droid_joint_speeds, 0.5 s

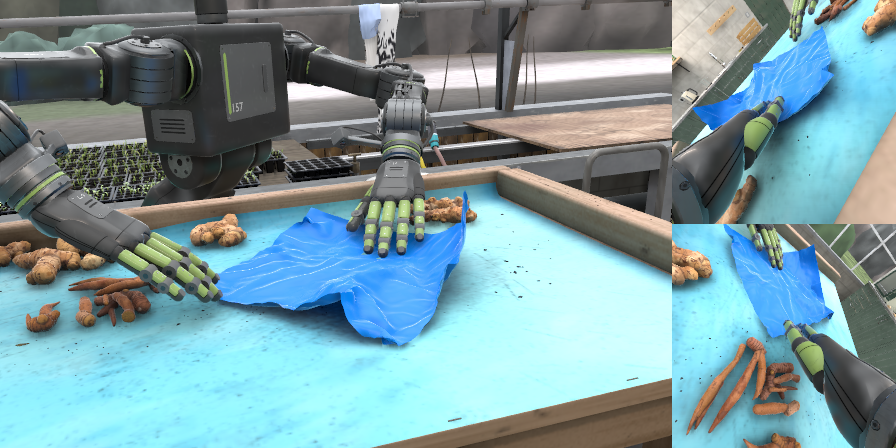R joints 74 104 -84 87 125 -57 -59, 341 -575 907, 0 -1 -100, 87 49 0, 27, tips 55 104 74, 27 143 97, 4 149 106, -17 144 98, -40 123 85. L joints 77 -4 -88 66 80 -40 -6, 496 -225 870, 6 -16 -99, -29 94 -17, 30, tips 55 -104 74, 26 -142 99, 5 -155 100, -17 -144 99, -39 -123 85. Torso joints 376. Camera 843 -971 1181, -48 82 -31, 87 49 -5

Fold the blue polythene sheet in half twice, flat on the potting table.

[-0.01, -0.13, 0.25, 0.22, -0.24, 0.04, 0.50, 0.70, 0.000, 0.000, 0.000, 0.000, 0.000, 0.000, 0.000, 0.008, -0.008, 0.000, 0.000, 0.000, 0.000, 0.000, 0.000, 0.00, 0.00, 0.00, 0.00, 0.00, 0.00, 0.00, 0.84, 0.000, 0.000, 0.000, -0.001, -0.003, -0.003, 0.000, 0.000, 0.000, 0.000, 0.000, 0.000, 0.000, 0.000, 0.000, 0.000]
